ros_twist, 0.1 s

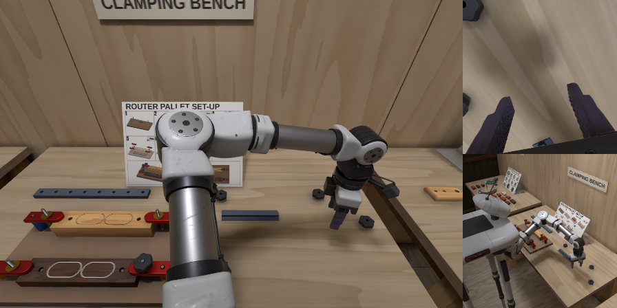R 638 -274 96, 0 0 -100, -96 29 0, 60. Base. Head 0 37. Camera 257 0 580, 80 0 -60, 0 -100 0

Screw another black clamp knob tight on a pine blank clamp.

twist: {linear: {x: 0.063, y: -0.228, z: -0.022}, angular: {x: -0.01, y: -0.01, z: 0.56}}
gripper: {position: 0.060}
cmd_vel: {linear: {x: 0.000, y: 0.000}, angular: {z: 0.00}}
head: {pan: 0.00, tilt: 0.00}
